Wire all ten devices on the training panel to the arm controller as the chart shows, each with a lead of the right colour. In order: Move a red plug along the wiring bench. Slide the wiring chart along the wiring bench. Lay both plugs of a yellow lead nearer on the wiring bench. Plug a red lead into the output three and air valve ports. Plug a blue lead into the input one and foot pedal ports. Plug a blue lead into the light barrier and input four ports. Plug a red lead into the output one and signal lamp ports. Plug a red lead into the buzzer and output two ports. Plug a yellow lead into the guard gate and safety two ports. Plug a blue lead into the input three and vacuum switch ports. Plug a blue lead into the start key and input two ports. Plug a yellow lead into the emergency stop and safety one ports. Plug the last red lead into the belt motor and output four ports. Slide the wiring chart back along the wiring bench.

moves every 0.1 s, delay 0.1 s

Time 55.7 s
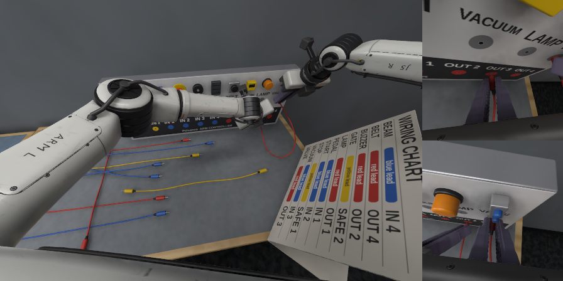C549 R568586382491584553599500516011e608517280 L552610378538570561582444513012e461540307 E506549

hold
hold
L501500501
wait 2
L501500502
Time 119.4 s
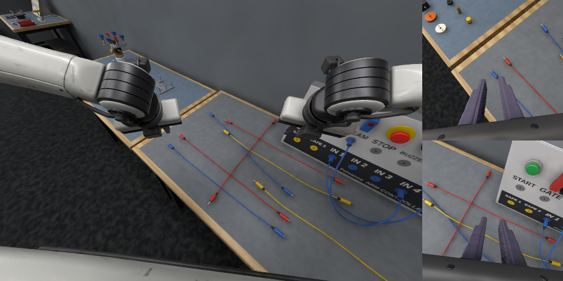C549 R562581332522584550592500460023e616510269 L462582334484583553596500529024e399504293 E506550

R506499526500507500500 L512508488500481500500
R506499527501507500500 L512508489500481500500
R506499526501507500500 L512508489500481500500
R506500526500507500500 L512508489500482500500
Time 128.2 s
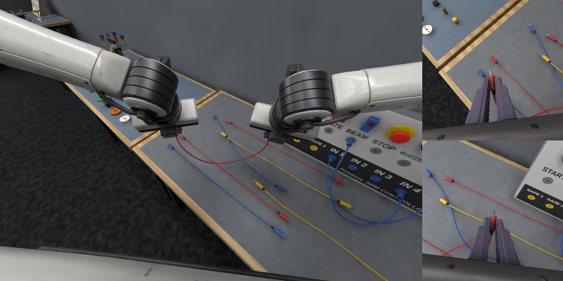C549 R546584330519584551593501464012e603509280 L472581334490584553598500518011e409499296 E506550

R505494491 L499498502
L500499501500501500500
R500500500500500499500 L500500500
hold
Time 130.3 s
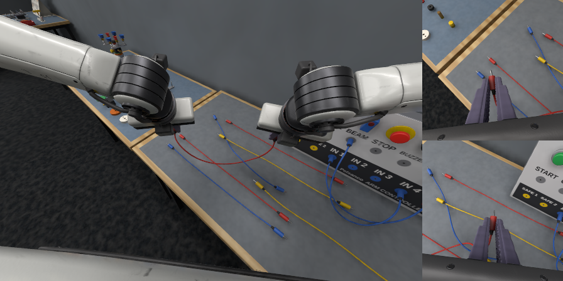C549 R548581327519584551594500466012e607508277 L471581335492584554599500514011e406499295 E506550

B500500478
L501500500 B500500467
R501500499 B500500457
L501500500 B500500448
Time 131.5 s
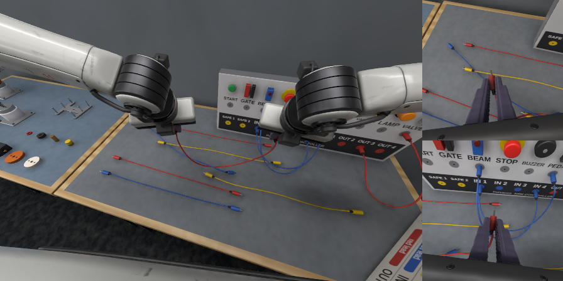C549 R549581327519584551594500466011e607508277 L472581335492584554599500514011e406499295 E506550

B500500427
B500500432
B500500439
B500500447
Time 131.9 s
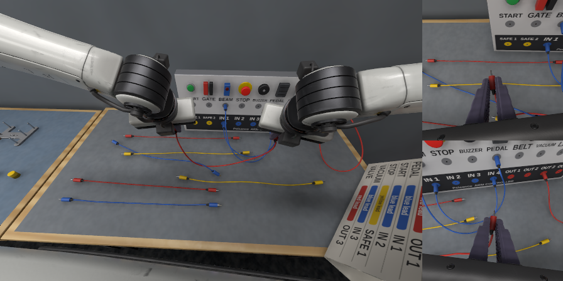C549 R548581327519584551594500466011e607508277 L472581335492584554599500514011e406499295 E506550

L499500500 B500500456
R499500500 B500500465
B500500475
L499500499 B500500486
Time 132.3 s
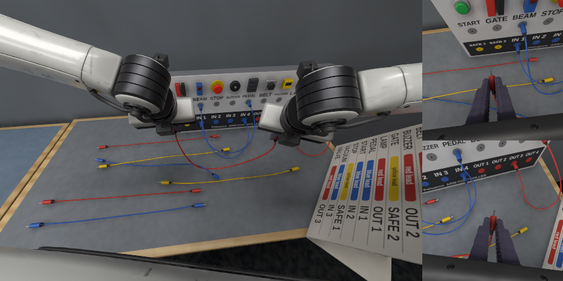C549 R548581327519584551594500466011e607508277 L472581335492584554599500514011e406499295 E506550

R499500500
L499500500
hold
hold
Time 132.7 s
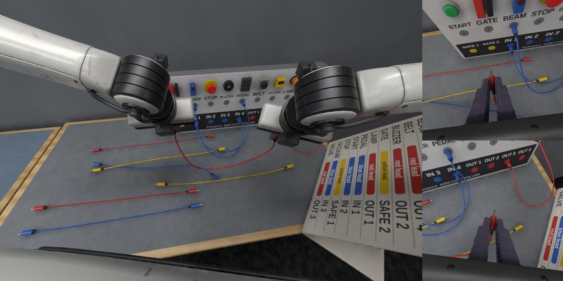C549 R548581327519584551594500466011e607508277 L471581335492584554599500514011e406499295 E506549

hold
hold
hold
hold
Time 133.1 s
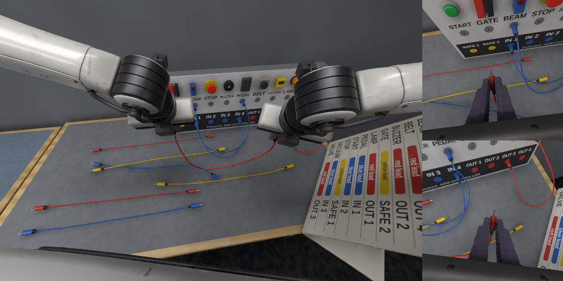C549 R548581327519584551594500466011e607508277 L471581335492584554599500514011e406499295 E506549

hold
R506500507500498500500 L516499503501500498500
R513501514500495500500 L533498507501500496500
R519503520500493500500 L546497510501500494500
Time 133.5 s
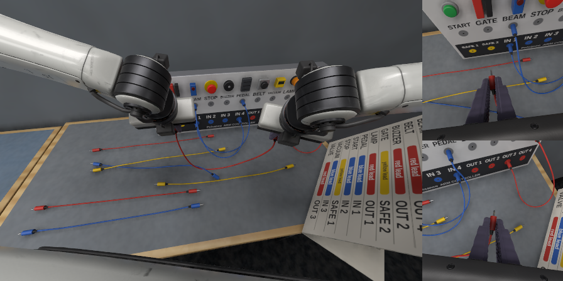C549 R549581328518584551594499467011e608508276 L474580335494584554599498514011e408499296 E506550

R522503524500492500500 L552496511502500493500
R523501525500491500500 L553496511502500492500
R523501525501491500500 L554496511503500492500e538501509
R522502525501491500500 L554497511503500492500
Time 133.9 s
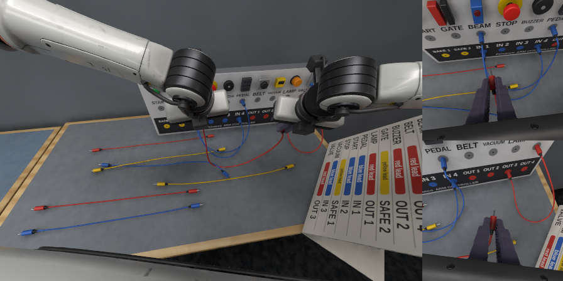C549 R559582339511584553598499480011e618513268 L498579340502583556598488515011e428500303 E506549

R523502526500491500500 L554497511502500492500
R523502526500491500500 L554497512502500492500
R522502525501491500500 L553499512503500493500
R521502526501491500500 L551505514503501492500
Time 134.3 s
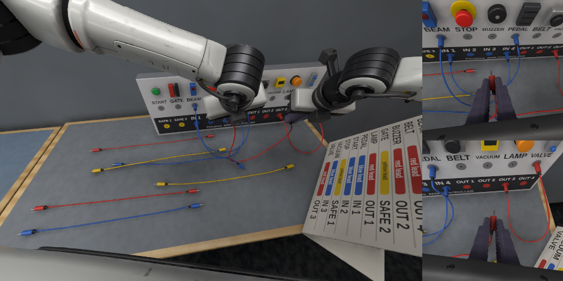C549 R568583349505584554600500492011e621516264 L519578345509581558596478515011e440503305 E506550

R521502527501491500500 L547513517503501491500
R518502528500491500500e499502502 L537527521503500491500
R516503528500492500500 L527537524503500492500
R512502527501493500500 L520542525503500492500
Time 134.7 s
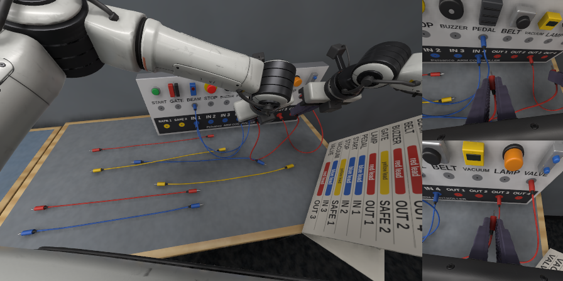C549 R577584361497584554600500506011e622518264 L539584352518577561593467515011e454511306 E506550

R508502524501495500500 L516543526502500493500
R504502521501497500500 L514541528502501495500
R501502519500498500500 L512536530502501497500
R499502517 L507526528
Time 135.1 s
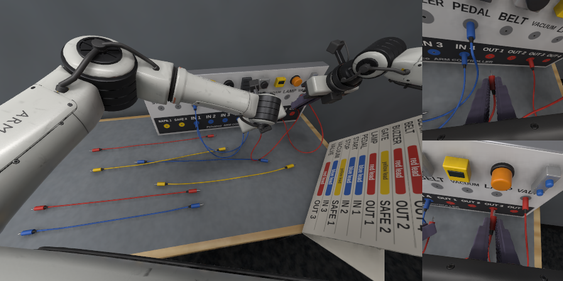C549 R581585371492584554599500514011e619520268 L547602363525574563590458514011e461526307 E506549

R498502514 L501516524
R498501508 L498507514
hold
hold
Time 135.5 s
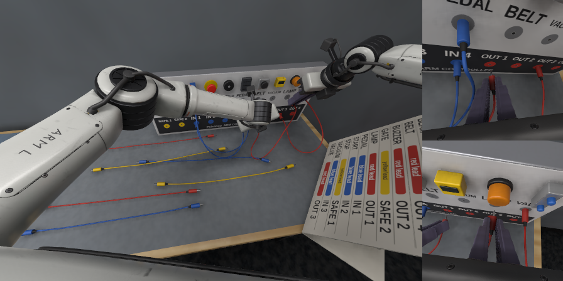C549 R580586377492584553599500515011e616521273 L549610373526573563589457513011e465534306 E506549

hold
hold
hold
hold
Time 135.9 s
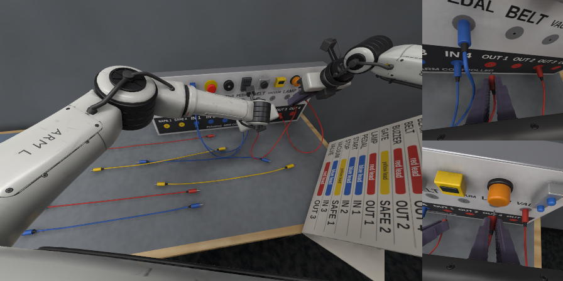C549 R580586377492584554599500514011e616521273 L549610373526573564589457513011e465534306 E506550

hold
hold
R500500502 L500500502
R500500504 L500500504
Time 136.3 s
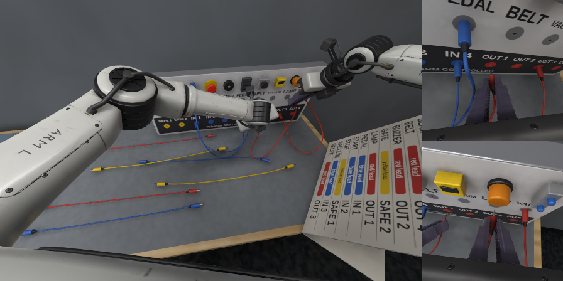C549 R580586377492584554599500514011e616521273 L548610373526573564589457513011e465534306 E506550

R499501505 L500500505
R499500505 L499500505
R499499505 L499500505
R499500505 L499499506
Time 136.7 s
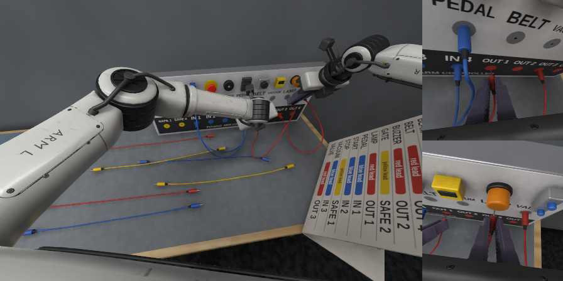C549 R580586379492584554599500514011e615521274 L548610375526573564589457513011e465535306 E506550

R499500506 L500499506
R500500506 L500500506
R500501507 L499500507
R500501508 L498500508
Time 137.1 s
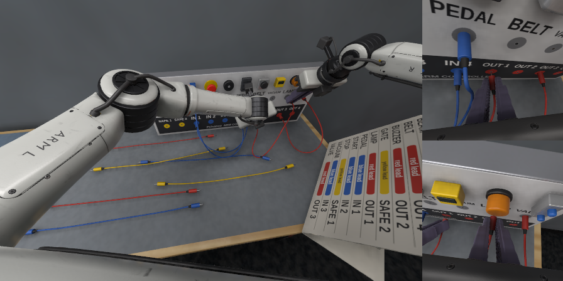C549 R580586381492584553599500515011e613522276 L548610377526573563589457513011e466536306 E506549

R499501508 L497500509
R499501507 L496500509
R499501508 L495500510
R498501509502500500500 L494500512501499500500
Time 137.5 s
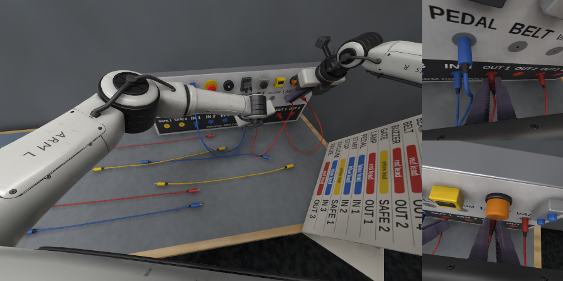C549 R579586383492585553599500515011e611522278 L548610378527573563589457513011e465536307 E506550

R498501510 L493500514
R497501511 L491500515
R497501510 L490501515
L491501512
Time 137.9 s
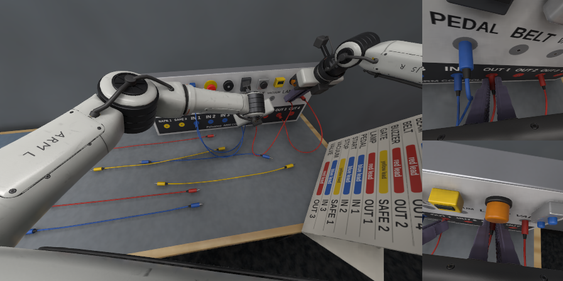C549 R579586384492584553599500514012e610522279 L547610380528573562589456512011e464536307 E506549

L492501510
R498500506 L494501509
R499500505 L496501507
R500500504 L498500505
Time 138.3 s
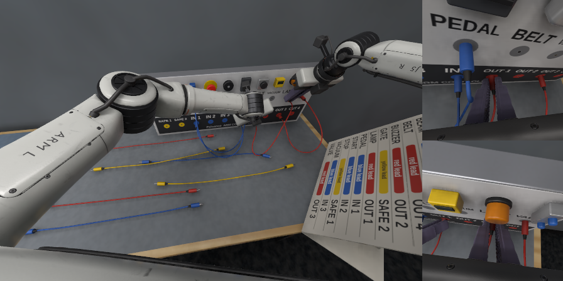C549 R579586384492584553599500514011e610522279 L547610380528573562589456512011e464536307 E506549

R500500503 L499500503
R500500502 L500500503
hold
hold
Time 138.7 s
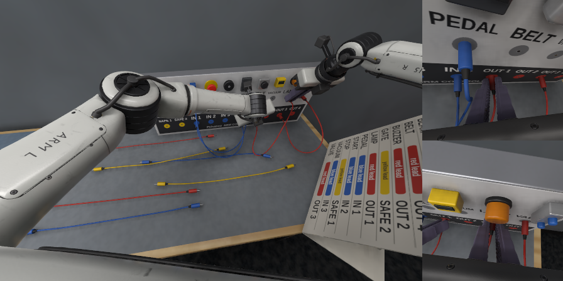C549 R579586383492584554599500515011e611522278 L548610379526573563589457513011e466536306 E506550

hold
hold
hold
hold
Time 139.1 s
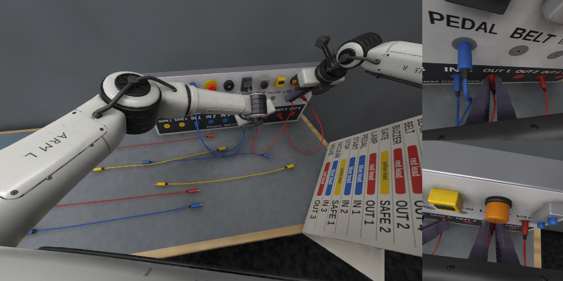C549 R579586384492584554599500515011e611522278 L548610379526573563589457513011e466536306 E506550

hold
hold
L500500502
hold
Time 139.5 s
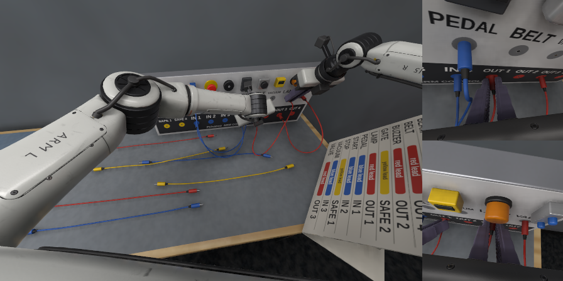C549 R579586384492584554599500515011e611522278 L548610379526573563589457513011e466536306 E506550

hold
hold
hold
hold
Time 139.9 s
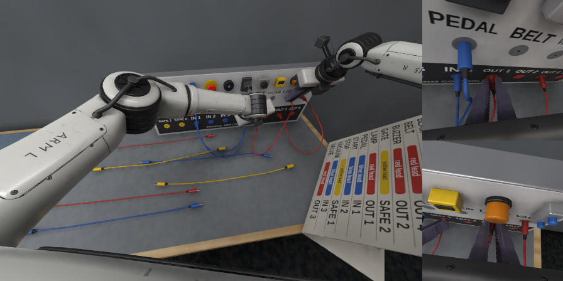C549 R579586384492584554599500515011e611522278 L548610379526573563589457513011e466536306 E506550

hold
hold
hold
hold
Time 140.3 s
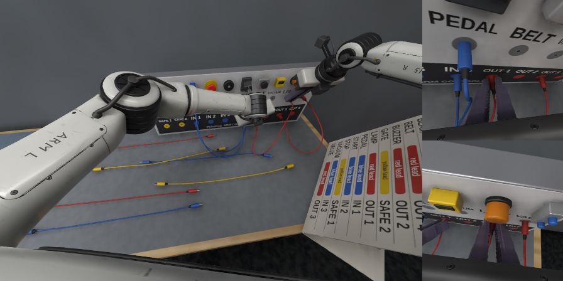C549 R579586384492584554599500515011e611522278 L548610379526573563589457513011e466536306 E506550

hold
hold
hold
hold
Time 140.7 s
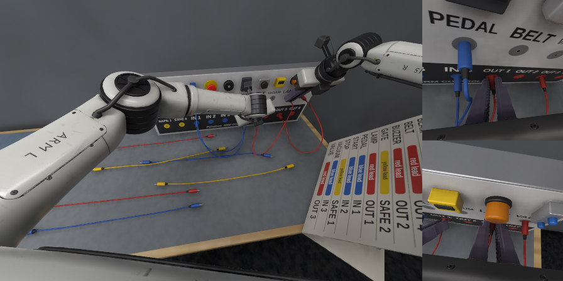C549 R579586384492584554599500515011e611522278 L548610379526573563589457513011e466536306 E506550

hold
hold
hold
hold
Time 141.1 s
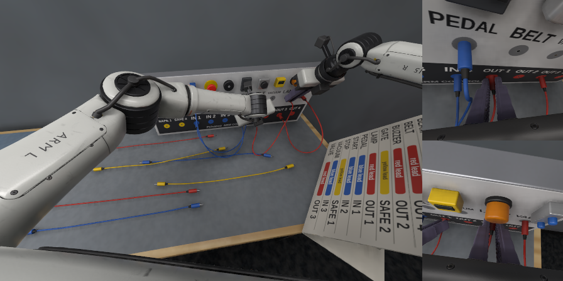C549 R579586384492584554599500515011e611522278 L548610379526573563589457513011e466536306 E506550

hold
hold
hold
hold
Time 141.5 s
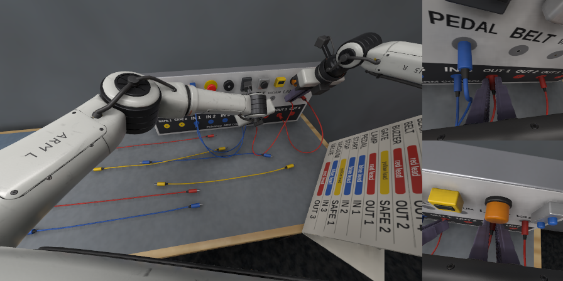C549 R579586384492584554599500515011e611522278 L548610379526573563589457513011e466536306 E506550

hold
hold
hold
hold
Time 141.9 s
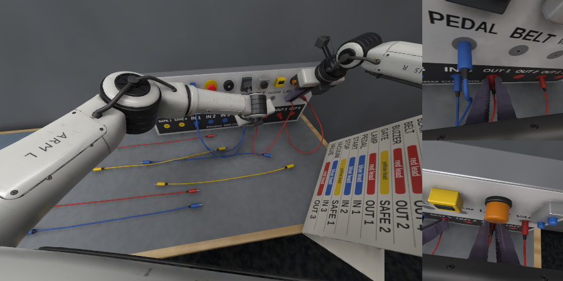C549 R579586384492584554599500515011e611522278 L548610379526573563589457513011e466536306 E506550

hold
hold
hold
hold
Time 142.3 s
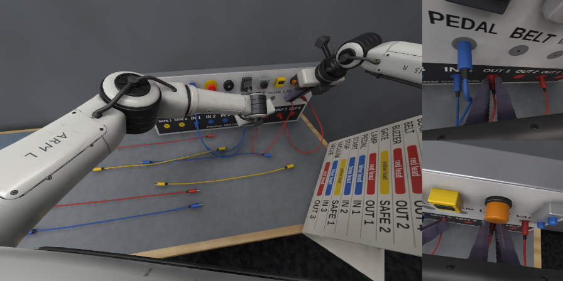C549 R579586384492584554599500515011e611522278 L548610379526573563589457513011e466536306 E506550

hold
hold
hold
hold
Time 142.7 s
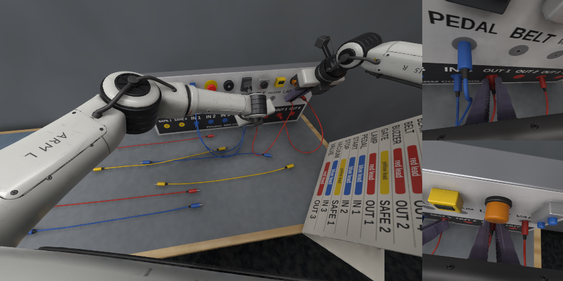C549 R579586384492584554599500515011e611522278 L548610379526573563589457513011e466536306 E506550

hold
hold
hold
hold
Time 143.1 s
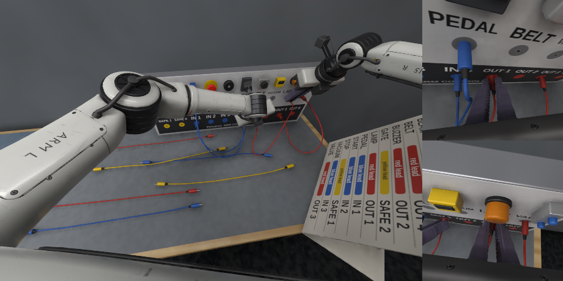C549 R579586384492584554599500515011e611522278 L548610379526573563589457513011e466536306 E506550

hold
hold
hold
hold
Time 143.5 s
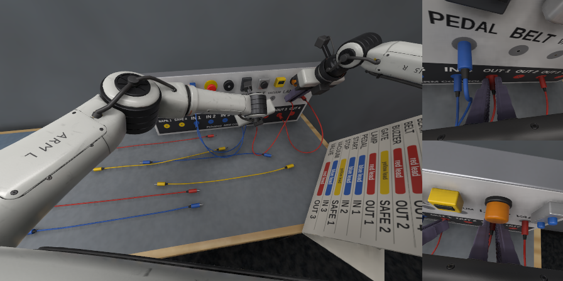C549 R579586384492584554599500515011e611522278 L548610379526573563589457513011e466536306 E506550

hold
hold
hold
hold
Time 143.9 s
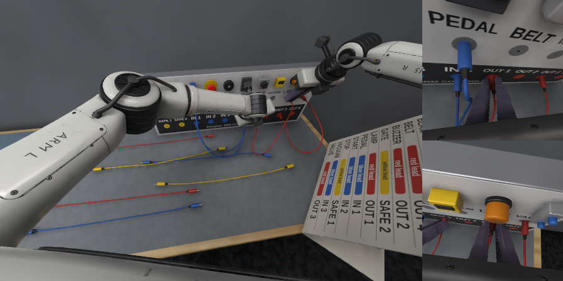C549 R579586384492584554599500515011e611522278 L548610379526573563589457513011e466536306 E506550

hold
hold
hold
hold
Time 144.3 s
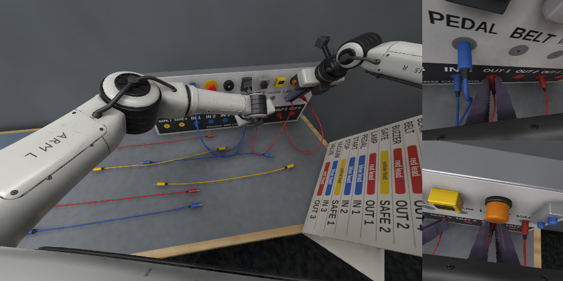C549 R579586384492584554599500515011e611522278 L548610379526573563589457513011e466536306 E506550

hold
hold
hold
hold
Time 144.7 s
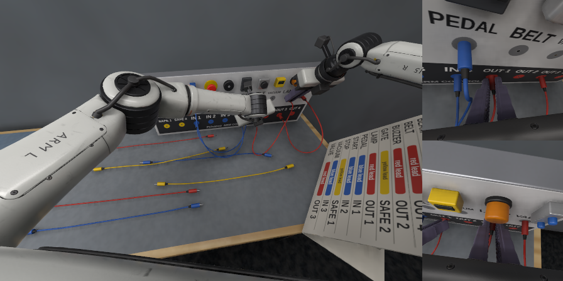C549 R579586384492584554599500515011e611522278 L548610379526573563589457513011e466536306 E506550

hold
hold
hold
hold
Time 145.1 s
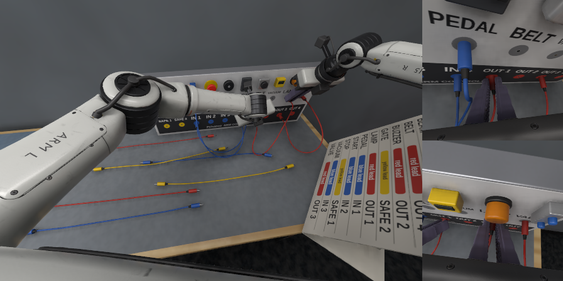C549 R579586384492584554599500515011e611522278 L548610379526573563589457513011e466536306 E506550

hold
hold
hold
hold
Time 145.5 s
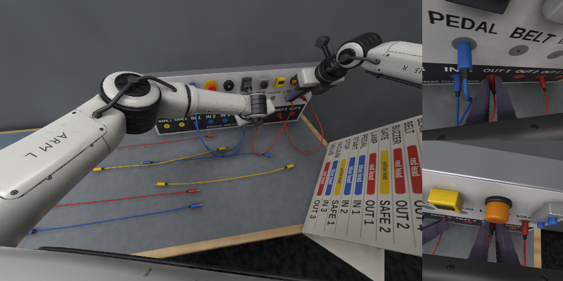C549 R579586384492584554599500515011e611522278 L548610379526573563589457513011e466536306 E506550

hold
hold
hold
hold
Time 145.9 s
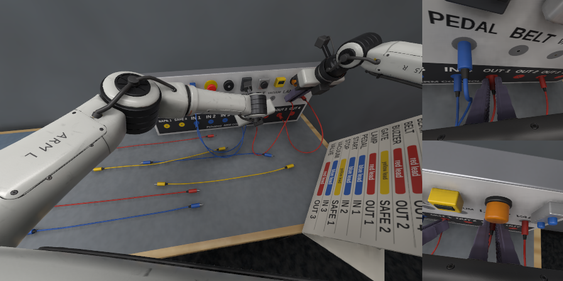C549 R579586384492584554599500515011e611522278 L548610379526573563589457513011e466536306 E506550

hold
hold
hold
hold
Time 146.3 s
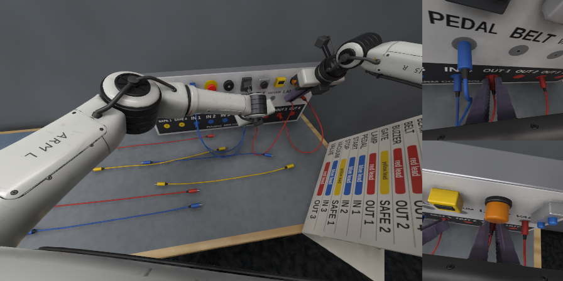C549 R579586384492584554599500515011e611522278 L548610379526573563589457513011e466536306 E506550

hold
hold
hold
hold
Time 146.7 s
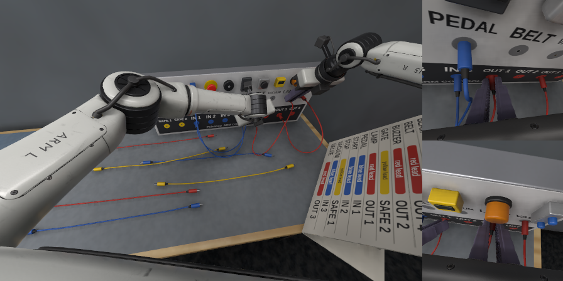C549 R579586384492584554599500515011e611522278 L548610379526573563589457513011e466536306 E506550

hold
hold
hold
hold
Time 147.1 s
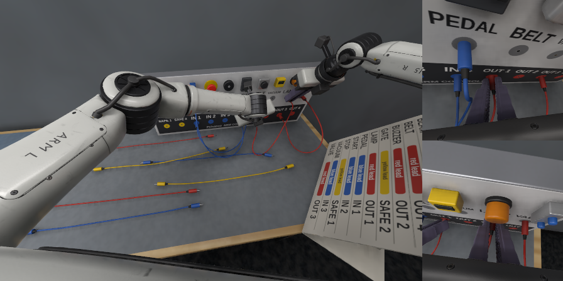C549 R579586384492584554599500515011e611522278 L548610379526573563589457513011e466536306 E506550

hold
hold
hold
hold
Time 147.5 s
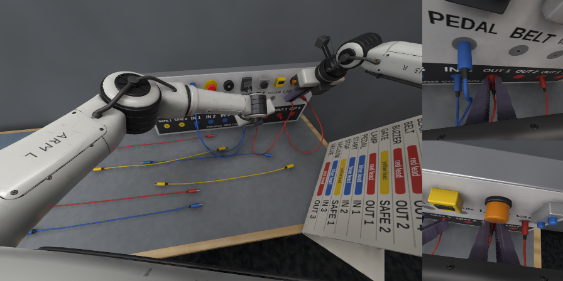C549 R579586384492584554599500515011e611522278 L548610379526573563589457513011e466536306 E506550

hold
hold
hold
hold
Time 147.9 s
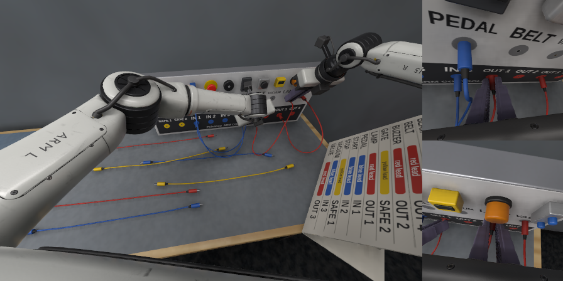C549 R579586384492584554599500515011e611522278 L548610379526573563589457513011e466536306 E506550

hold
hold
hold
hold
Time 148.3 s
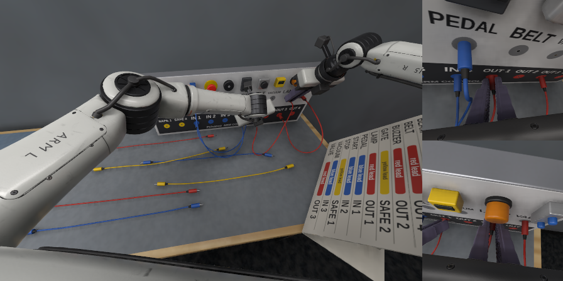C549 R579586384492584554599500515011e611522278 L548610379526573563589457513011e466536306 E506550

hold
hold
hold
hold
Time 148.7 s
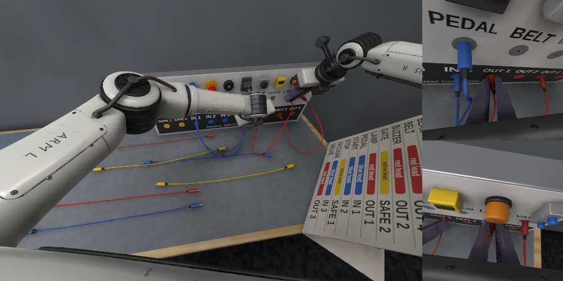C549 R579586384492584554599500515011e611522278 L548610379526573563589457513011e466536306 E506550

hold
hold
hold
hold
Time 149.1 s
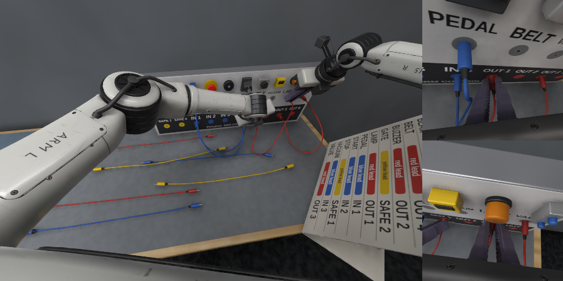C549 R579586384492584554599500515011e611522278 L548610379526573563589457513011e466536306 E506550

hold
hold
hold
hold
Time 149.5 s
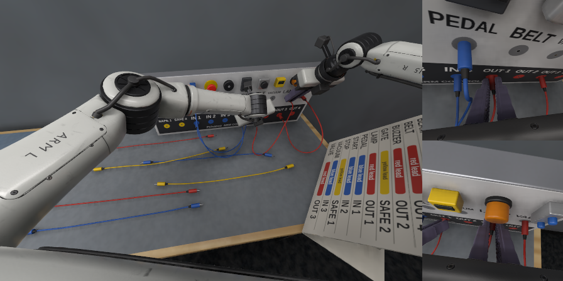C549 R579586384492584554599500515011e611522278 L548610379526573563589457513011e466536306 E506550

hold
hold
hold
hold
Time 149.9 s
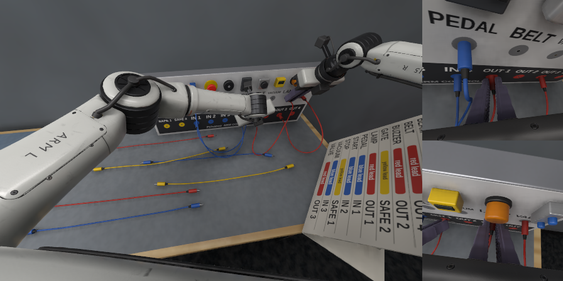C549 R579586384492584554599500515011e611522278 L548610379526573563589457513011e466536306 E506550

hold
hold
hold
hold
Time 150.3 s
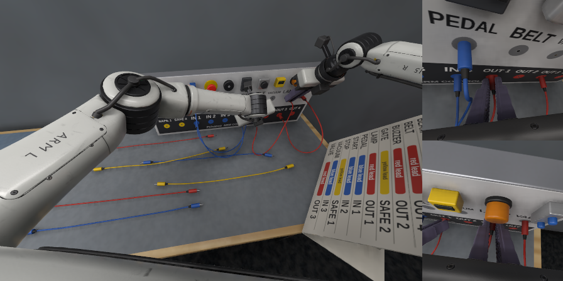C549 R579586384492584554599500515011e611522278 L548610379526573563589457513011e466536306 E506550

hold
hold
hold
R500500502500500500512 L500500502500500500513
